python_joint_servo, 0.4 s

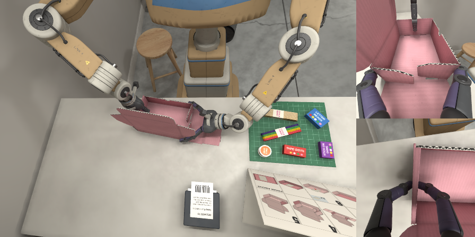R joints 86 35 -114 95 -63 -6 68, 379 -278 835, 0 1 -100, 15 99 0, 3, tips 0 -12 144, 0 8 143. L joints 62 1 -113 39 -7 46 144, 411 -77 838, -14 -88 -45, -99 16 0, 126, tips 0 83 141, 0 -85 139. Torso joints 551. Base. Camera 659 20 1573, -33 -16 -93, -8 99 -15
right.servo_j([1.503, 0.605, -1.997, 1.650, -1.101, -0.100, 1.184])
right.gripper.move(0.003)
right.move_thumb(0.000, -0.012, 0.144)
right.move_index(0.000, 0.008, 0.143)
left.servo_j([1.076, 0.018, -1.968, 0.684, -0.120, 0.798, 2.516])
left.gripper.move(0.126)
left.move_thumb(0.000, 0.083, 0.141)
left.move_index(0.000, -0.085, 0.139)
torso.move(0.551)
base.move(0.000, 0.000, 0.000)

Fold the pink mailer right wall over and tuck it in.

right.servo_j([1.488, 0.574, -2.004, 1.620, -1.105, -0.103, 1.189])
right.gripper.move(0.000)
right.move_thumb(0.000, 0.014, 0.129)
right.move_index(0.000, -0.025, 0.122)
left.servo_j([1.075, 0.014, -1.967, 0.680, -0.120, 0.796, 2.518])
left.move_index(0.000, -0.086, 0.139)
